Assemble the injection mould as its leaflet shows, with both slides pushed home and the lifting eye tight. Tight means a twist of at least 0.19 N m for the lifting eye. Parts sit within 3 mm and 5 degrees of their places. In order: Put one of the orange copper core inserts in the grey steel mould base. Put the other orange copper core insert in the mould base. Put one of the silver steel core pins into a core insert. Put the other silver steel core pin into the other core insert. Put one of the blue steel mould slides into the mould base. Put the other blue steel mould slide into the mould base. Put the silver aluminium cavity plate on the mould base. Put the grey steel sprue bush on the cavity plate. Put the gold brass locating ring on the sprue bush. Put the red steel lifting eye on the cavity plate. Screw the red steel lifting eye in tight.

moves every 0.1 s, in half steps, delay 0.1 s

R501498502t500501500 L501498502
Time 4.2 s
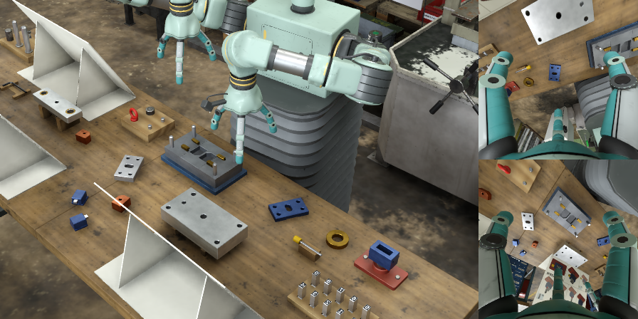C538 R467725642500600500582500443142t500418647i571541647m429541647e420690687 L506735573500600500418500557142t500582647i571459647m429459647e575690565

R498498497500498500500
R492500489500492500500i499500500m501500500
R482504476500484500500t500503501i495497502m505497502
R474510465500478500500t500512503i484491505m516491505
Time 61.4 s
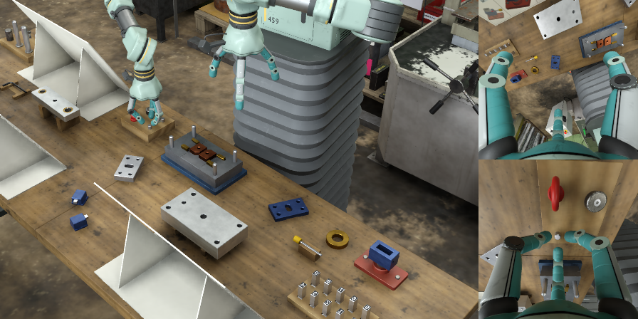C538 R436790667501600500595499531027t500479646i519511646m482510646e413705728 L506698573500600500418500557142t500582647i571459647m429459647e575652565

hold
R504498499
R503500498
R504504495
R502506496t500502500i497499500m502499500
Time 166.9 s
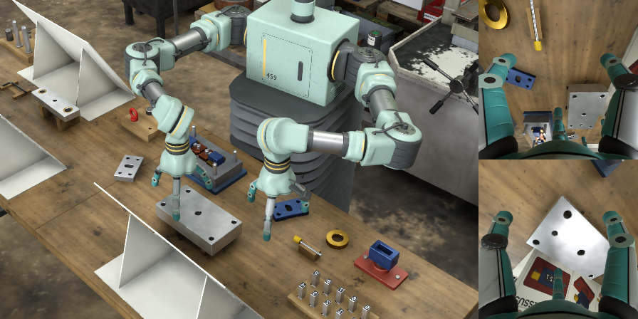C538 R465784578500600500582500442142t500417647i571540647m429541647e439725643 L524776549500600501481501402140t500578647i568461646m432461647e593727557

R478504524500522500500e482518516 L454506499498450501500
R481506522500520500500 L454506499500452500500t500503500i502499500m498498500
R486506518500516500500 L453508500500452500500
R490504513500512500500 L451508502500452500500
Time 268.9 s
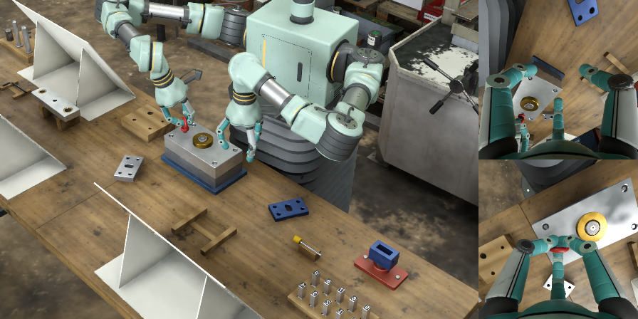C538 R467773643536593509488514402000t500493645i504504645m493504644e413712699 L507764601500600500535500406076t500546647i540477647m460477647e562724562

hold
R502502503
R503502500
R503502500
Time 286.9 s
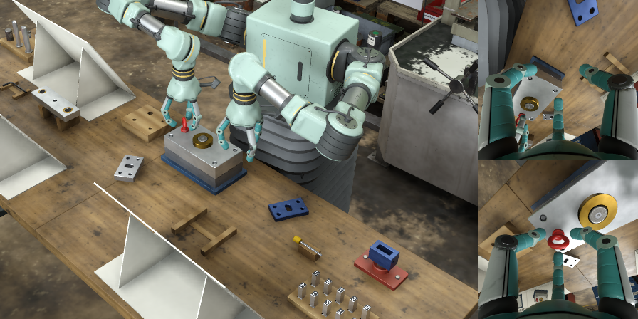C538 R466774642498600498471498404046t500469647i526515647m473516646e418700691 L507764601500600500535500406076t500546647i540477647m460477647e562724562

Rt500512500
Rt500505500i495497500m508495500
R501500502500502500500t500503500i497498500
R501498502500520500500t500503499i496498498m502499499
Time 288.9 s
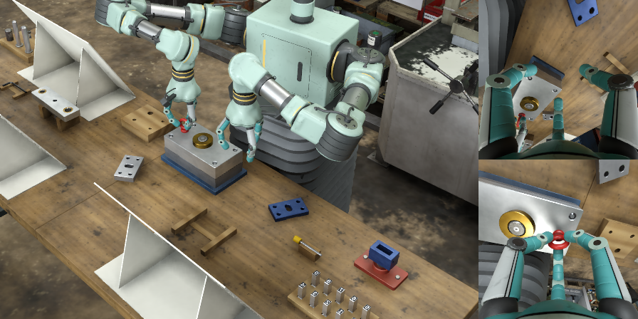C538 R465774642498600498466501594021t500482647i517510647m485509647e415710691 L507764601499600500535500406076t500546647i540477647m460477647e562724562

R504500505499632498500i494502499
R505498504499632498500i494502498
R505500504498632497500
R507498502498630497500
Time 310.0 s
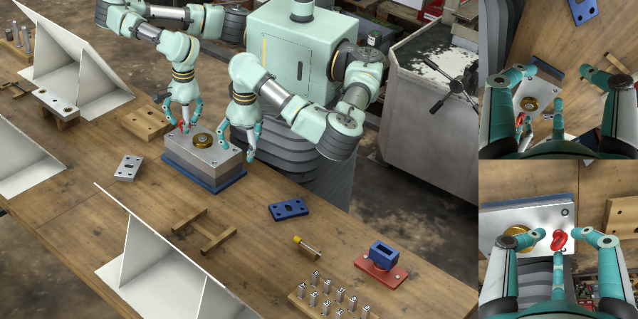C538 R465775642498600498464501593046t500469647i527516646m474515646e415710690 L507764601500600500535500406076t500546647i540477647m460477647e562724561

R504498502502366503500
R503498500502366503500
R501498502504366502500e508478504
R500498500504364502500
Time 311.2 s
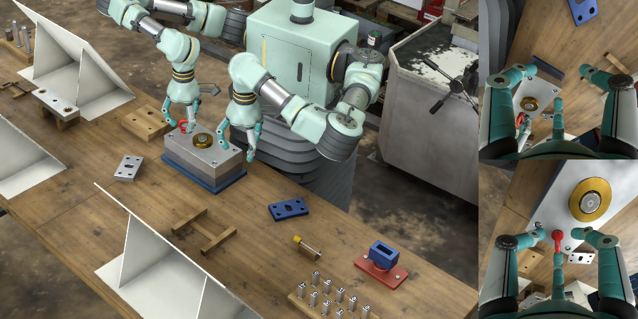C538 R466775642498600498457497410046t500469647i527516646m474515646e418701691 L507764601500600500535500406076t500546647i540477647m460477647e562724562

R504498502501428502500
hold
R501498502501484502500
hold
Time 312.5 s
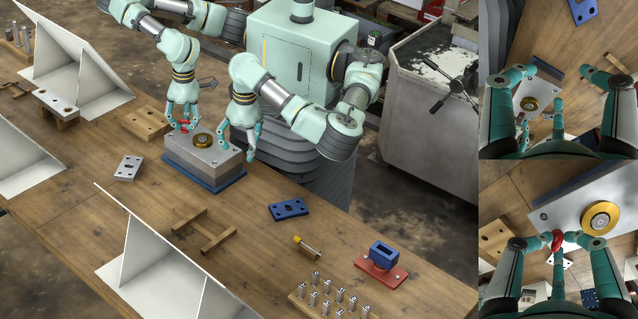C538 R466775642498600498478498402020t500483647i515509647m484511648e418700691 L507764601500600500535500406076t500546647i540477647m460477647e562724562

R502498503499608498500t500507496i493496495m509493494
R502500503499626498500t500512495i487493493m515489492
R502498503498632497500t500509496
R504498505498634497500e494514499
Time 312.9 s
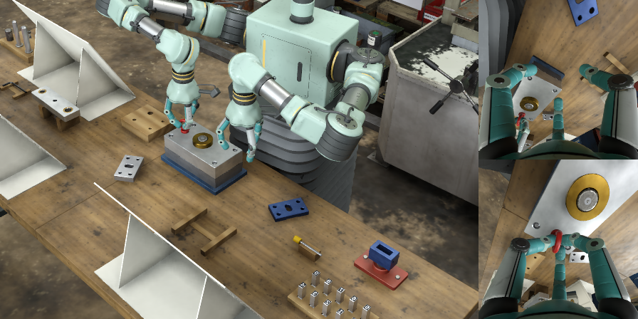C538 R465776642498600498424498436003t500491643i507506642m493509643e417703691 L507764601500600500535500406076t500546647i540477647m460477647e562724562

R504496505496636498500
R505494504497636500500t500503499i497496498m504493497
R507494502497636500500t500502500i498497499m502493498
R507496502498634497500i499498500m501494499
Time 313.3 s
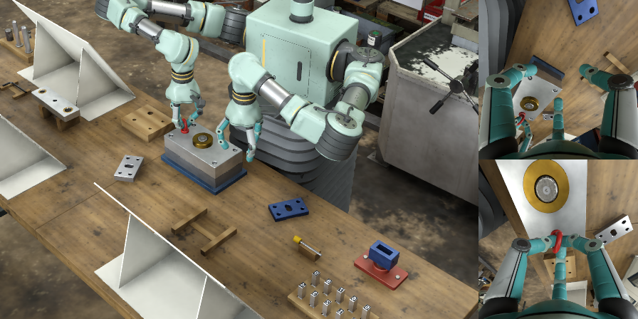C538 R465775642498600498400498508003t500491644i507505643m494509643e416705691 L507764601500600500535500406076t500546647i540477647m460477647e562724562

R507496500498634497500t500501500i500499500m499494499
R507496500498634497500t500499501i501499501m498495500
R507496500496636498500i502500501m497496501
R507496500497636500500t500498501i503500501m496496501
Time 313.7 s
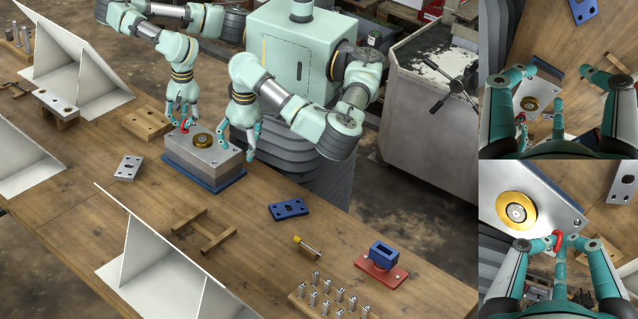C538 R465775642498600499434500575005t500490645i508506644m494510644e415709690 L507764602500600500535500406076t500546647i540477647m460477647e562724561

R506496498497636500500t500496501e498516494
R506498498498634497500t500494502i505501503m493500503
R506496498496634498500i506501503m492500503
R504496499496634498500m491499503
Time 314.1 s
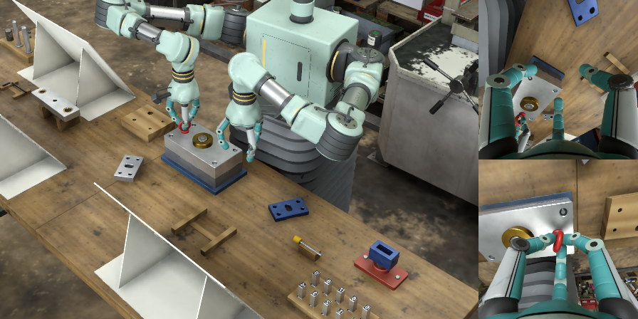C538 R465775643498600499505502600013t500485647i512508647m492512646e415712690 L507764601500600500535500406076t500546647i540477647m460477647e562724562

R503496498497636500500i504500501m490496502
R503498498498636497500i501500500m492497502
R503498498498636497500i499500499m493495501
R503498498496636498500m494494500
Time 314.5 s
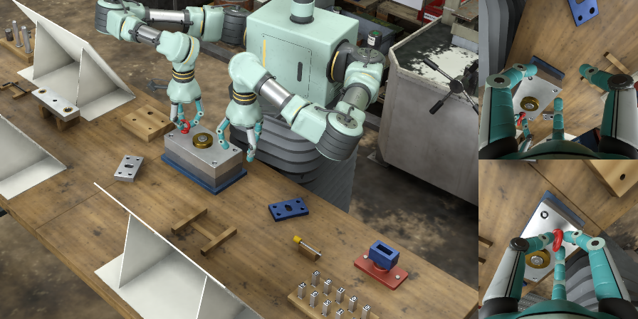C538 R466775643498600499573502568019t500484647i515508647m485512648e414716689 L507764601499600500535500406076t500546647i540477647m460477647e562724562

R503498498497636500500m495492500
R502498499497634500500i499500500m497492500e498520491
R499498498497634500500m499490499
R497498500498636497500m504491497
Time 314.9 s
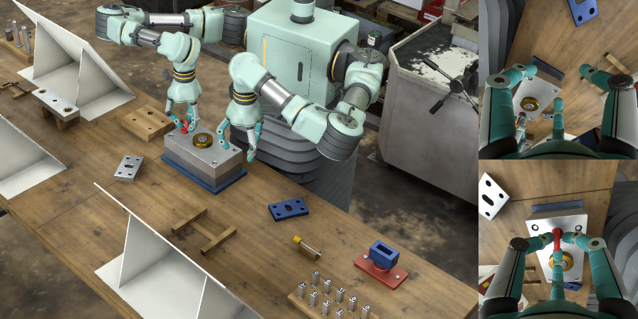C538 R466775642498600499600502498020t500484647i514508647m479506649e414720688 L508764601499600500535500406076t500546647i540477647m460477647e562724562

R501498502498632497500m506497498
R502498503498614497500m505503499
R505498506499588498500m504505500
R507498510500554500500t500502499 L505496504500500500500
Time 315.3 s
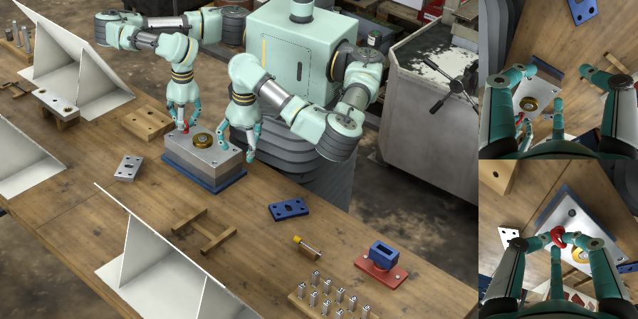C538 R465775641498600498576500436016t500483647i514508647m486506647e413724687 L507765601500600500535500406076t500546647i540477647m460477647e562724561

hold
hold
Rt500502499
Ri498500499
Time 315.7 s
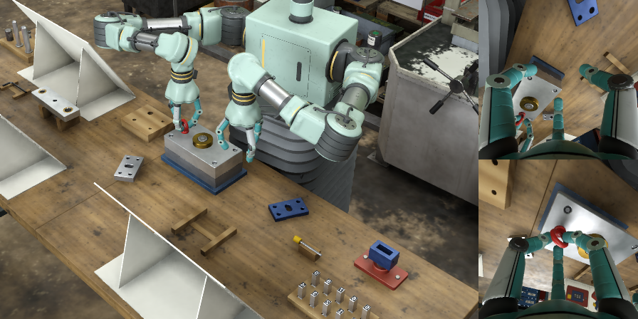C538 R464775641498600497568500427016t500484647i515508647m487508647e413725687 L507764601500600500535500406076t500546647i540477647m460477647e562724561

hold
Ri497499499m501499499
Rt500506498i492496497m507496497
Rt500510496i488493494m511494494
Rt500512494i486492492m513493493
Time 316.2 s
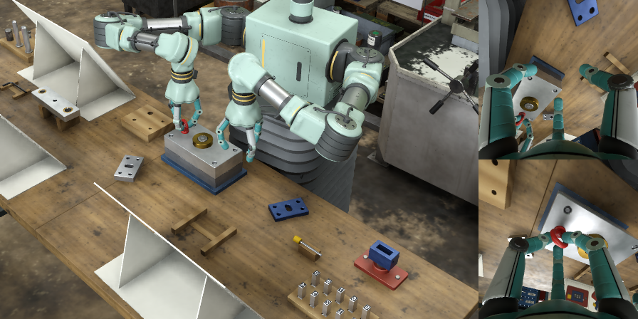C538 R464775641498600497569500427009t500485647i512505646m492504644e413725687 L507764601500600500535500406076t500546647i540477647m460477647e562724562

R512498509502502499500i487494493
R513496508502506499500t500510495
R515494506502510499500m504498498
R515494506502512499500
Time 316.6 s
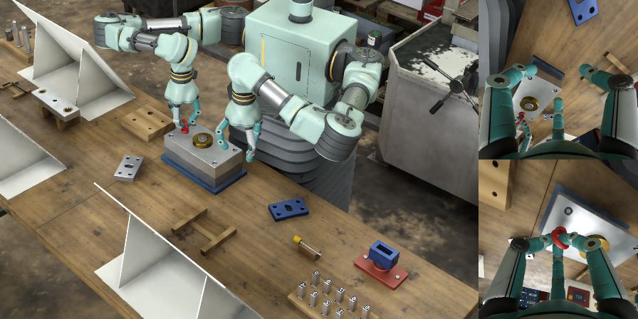C538 R464776642498600497566500425001t500487645i509503644m497501641e413725687 L507764601500600500535500406076t500546647i540477647m460477647e562724561

R515494506502516499500
R515494506502518499500
R513494508502516499500
R513494508502514499500
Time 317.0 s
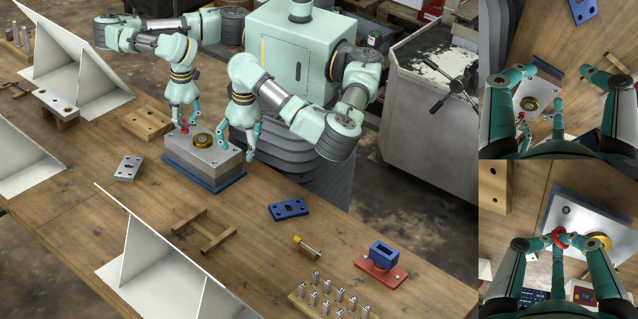C538 R464776642498600498559500420001t500487646i510503645m497501641e413726687 L507764601500600500535500406076t500546647i540477647m460477647e562724561

hold
hold
hold
hold
Rt500502498i496501497m497503501
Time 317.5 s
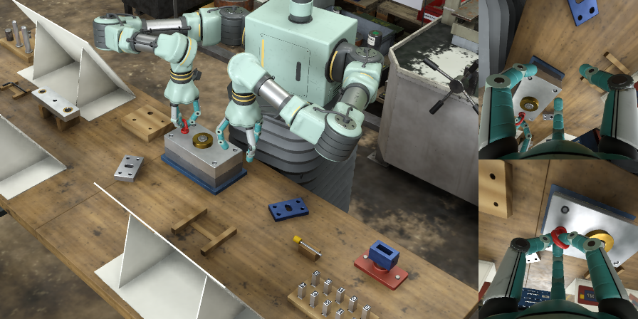C538 R464776642498600498556500417001t500487646i510503645m497501641e413726687 L507764601500600500535500406076t500546647i540477647m460477647e562724561

Rt500489500i509508501m484510504
Rt500480501i518513502m475515505
Rt500480501i519514502m477513504
Rt500485500
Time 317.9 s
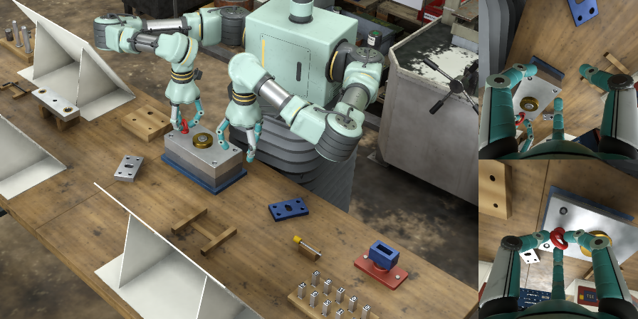C538 R466775642498600498556500417041t500469646i524513646m477513646e413726687 L508764601500600500535500406076t500546647i540477647m460477647e562724561

Rt500495500i506504500
R499500498t500500501
Rt500502500
Rt500502500
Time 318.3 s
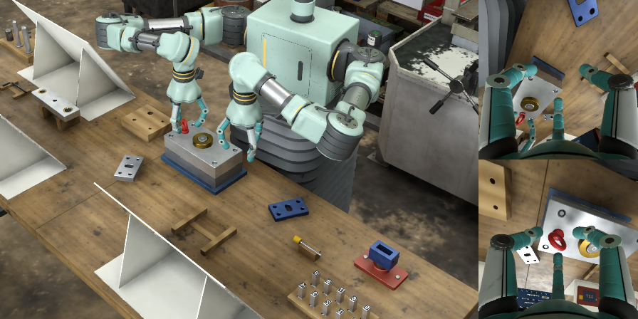C538 R465775642498600499556500417053t500465647i530517646m470517647e413726687 L507764601500600500535500406076t500546647i540477647m460477647e562724562

Ri499500500
hold
hold
hold
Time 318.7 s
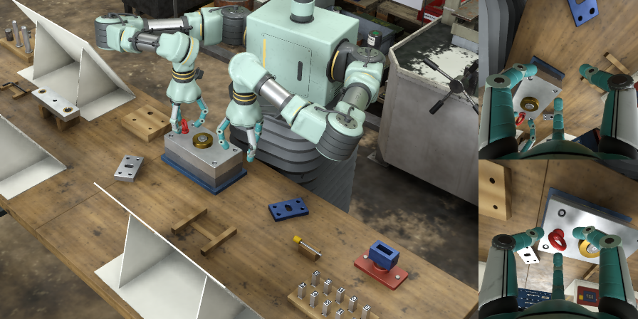C538 R465775642498600499556500417052t500466646i529517646m470517647e413726687 L508764601500600500535500406076t500546647i540477647m460477647e562724561

hold
R503490500 L504494499
R504478502 L507490500t500504500i503498500m497498500
R504464502 L510484497
R504450502 L514478495t500504500i503498500
R504438502 L517472492t500505500i504498500m496498500
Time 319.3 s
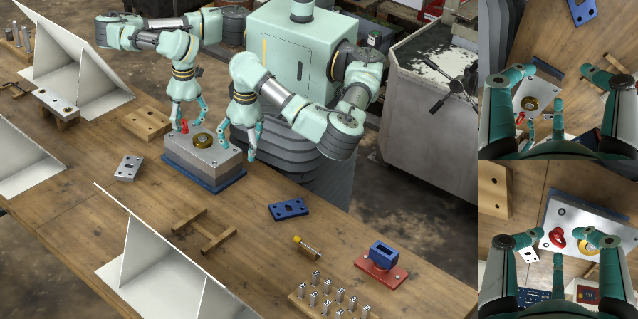C538 R466772643498600498556500417052t500466647i529517646m470517647e413723687 L508763601500600500535500406082t500549647i542476647m457476647e563723561

R502428503500496500500t500496500i504502500m496502500 L520468490
R494422505500488500500t500492500i507504500m493504500 L522466489t500506500i506497500m494497500
R485424506500478500500t500496500i504502500m497502500 L520466487t500503500i504498500m496498500
R478432507501470502500t500491500i508504500m492505500 L520466487t500507500i507496500m494496500
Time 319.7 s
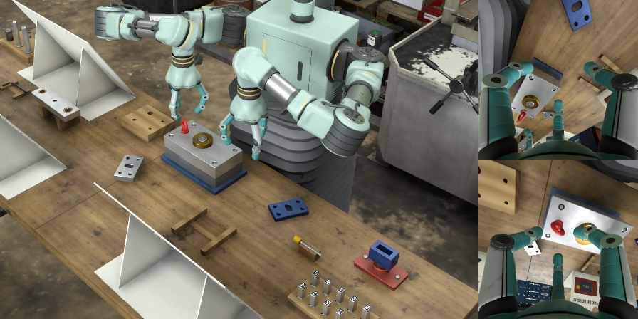C538 R465760643498600498559500420062t500461647i533520646m466519647e414715688 L511758599500600500535500406093t500555647i547473647m453473647e567719561

R475442506501464502500t500496500i504502500m497502500 L520468490t500504500i504498500m497498500
R473452508501462502500t500489500i510506500m490506500 L522466489t500508500i507496500m493496500
R475460506500462500500t500497500i503502500m497502500 L520466490t500503500i503498500m497498500
R476468505500464500500t500490500i509505500m491505500 L520468490t500508500i507496500m493496500
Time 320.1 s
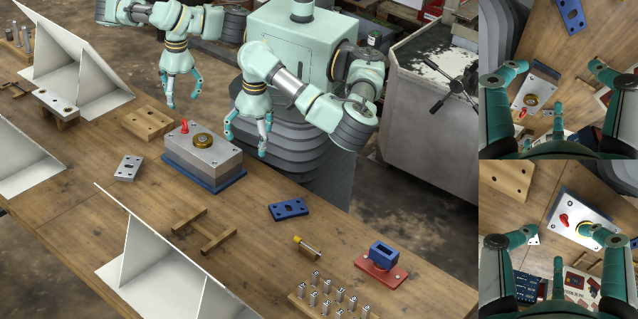C538 R460751644498600499574500433079t500452647i541524647m459523647e415709694 L514753597500600500535500406107t500562647i553469647m447469647e570715560

R481474504501468502500t500497500i503502500m497502500 L517472492
R485482504501476502500t500489500i510505500m490506500 L514478492
R491486504501482502500t500484500i514508500m486508500 L511484494
Rt500486500
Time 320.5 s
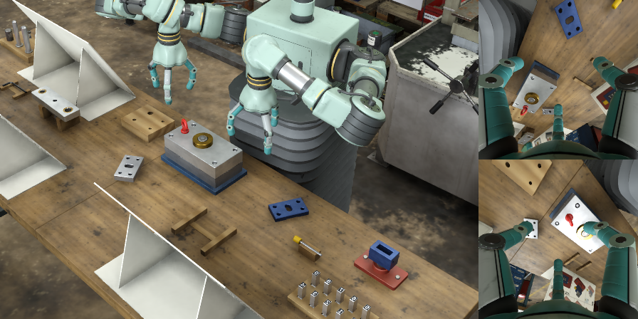C538 R457747644498600499585501447097t500443647i549528647m451528647e415707697 L516749595500600500535500406119t500568647i559466647m442466647e573712560

hold
hold
hold
hold
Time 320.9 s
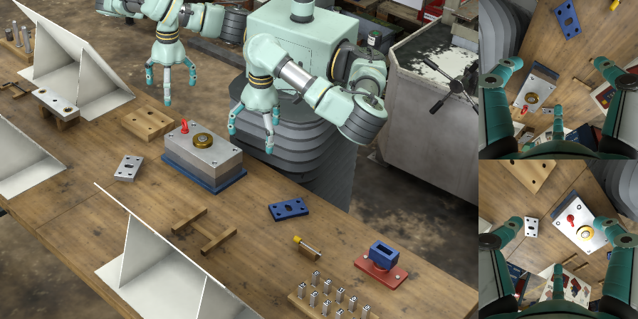C538 R456747645498600499587501450119t500432647i559534647m442534647e415706698 L517748595500600500535500406120t500568647i559466647m442466647e574712561

hold
hold
hold
hold
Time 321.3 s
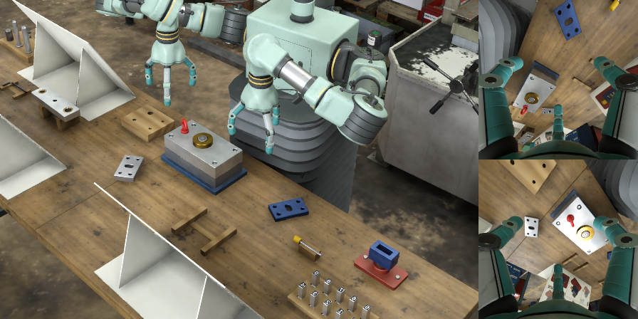C538 R456747645498600499586501450119t500432647i559534647m441534647e415706698 L517748595500600500535500406120t500568647i559466647m442466647e574712561

hold
hold
hold
hold
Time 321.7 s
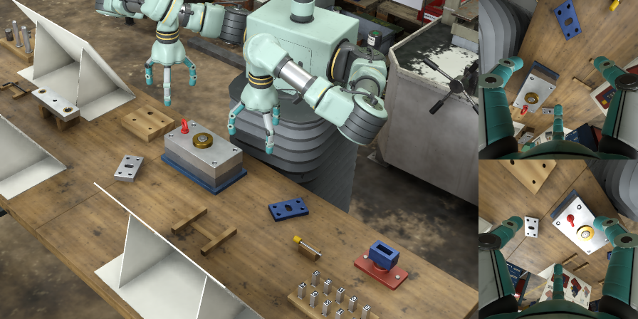C538 R456747645498600499586501450119t500432647i559534647m441534647e415706698 L517748595500600500535500406120t500568647i559466647m442466647e574712560

done
